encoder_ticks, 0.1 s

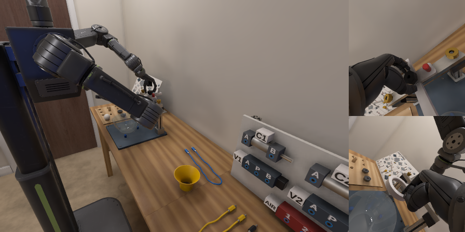R joints 49 20 -98 126 -14 -68 72, 344 126 220, 34 32 -88, 63 62 47, 0, tips 18 37 68, 15 40 105, 5 37 62, -9 34 56, -19 32 50. L joints 105 41 -126 116 47 -59 96, 517 148 251, -1 0 -100, -100 -3 1, 43, tips 13 -12 105, 20 -67 106, 5 -67 106, -8 -34 55, -18 -33 49. Torso joints 849. Base. Camera 59 -813 590, 50 75 -44, 83 -55 2
2602,2272,937,3479,1888,1275,2863,0,18,37,68,15,40,105,5,37,62,-9,34,56,-19,32,50,3238,2513,620,3373,2580,1382,3135,43,13,-12,105,20,-67,106,5,-67,106,-8,-34,55,-18,-33,49,849,0,0,2048

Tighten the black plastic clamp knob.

2603,2281,937,3487,1888,1277,2863,0,18,38,67,15,40,105,5,37,62,-9,34,56,-19,32,51,3221,2383,648,3306,2714,1127,3489,43,13,-12,105,20,-67,106,5,-67,106,-8,-34,55,-18,-33,50,848,0,0,2048
